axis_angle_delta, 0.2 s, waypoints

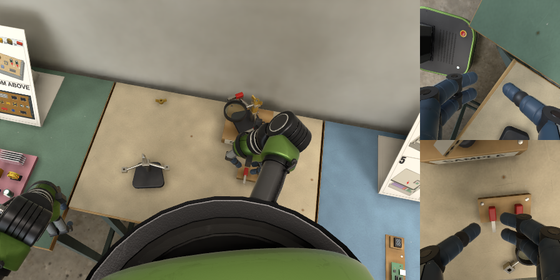R 462 -361 71, -1 0 -100, -30 -95 0, 24, tips 0 -21 144, 12 21 146, -12 21 146. L 359 114 99, 0 0 -100, 99 17 0, 32, tips 0 25 146, 12 -24 147, -12 -24 147. Base. Camera 101 -211 995, 44 -6 -90, -9 -100 2

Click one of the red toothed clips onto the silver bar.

right position: 0.1 -0.1 -0.1; rotation: 0.12 -0.97 0.20 0.2; gripper: 3.2; thumb: 0.0 -0.4 0.1; index: 0.0 0.3 0.0; middle: 0.0 0.3 0.0
left position: -0.1 0.1 -0.1; rotation: 0.61 0.13 0.78 0.5; gripper: 3.2; thumb: 0.0 0.1 0.0; index: 0.0 0.0 0.0; middle: 0.0 0.0 0.0
base: 0.0 0.0 0.0
